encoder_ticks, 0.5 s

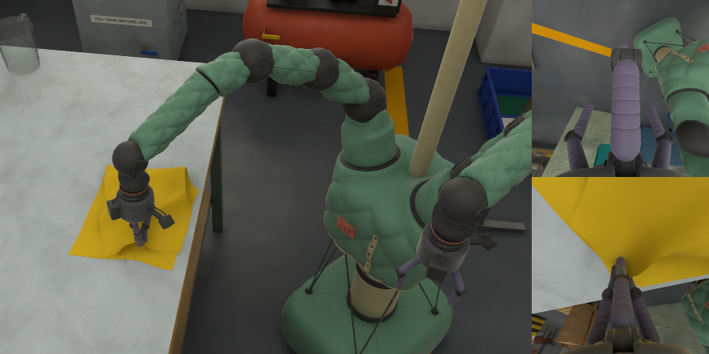R joints 6 43 9 61 -15 61 42, 686 -261 853, 9 10 -99, -67 -73 -14, 5. L joints 3 -7 1 113 -21 73 4, 370 302 1045, 0 0 -100, 0 -100 0, 102. Torso joints 96. Camera 1048 569 2027, -46 -50 -73, -77 64 4
2117,2541,2148,2739,1874,2739,2530,5,2079,1967,2061,3337,1810,2876,2090,102,96

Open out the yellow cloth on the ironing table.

2128,2476,2146,2776,1936,2724,2483,6,2079,1967,2061,3337,1810,2875,2090,102,96
